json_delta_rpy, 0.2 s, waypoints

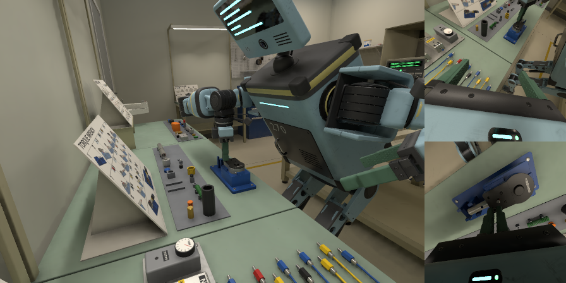R 347 -46 83, 0 -1 -100, 26 97 -1, 7. L 274 406 195, 34 -75 -58, -91 -41 0, 110. Base. Camera 632 651 368, -31 -91 -28, -94 34 -6

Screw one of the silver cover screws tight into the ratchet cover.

{"right": {"position": {"x": -0.7, "y": -1.9, "z": 0.0}, "rotation": {"roll": -0.1, "pitch": -0.5, "yaw": -22.5}, "grip": 0.00}, "left": {"position": {"x": 0.0, "y": 0.0, "z": -0.2}}, "base": {"forward": 0.0, "left": -0.1, "turn_left": 0.0}}
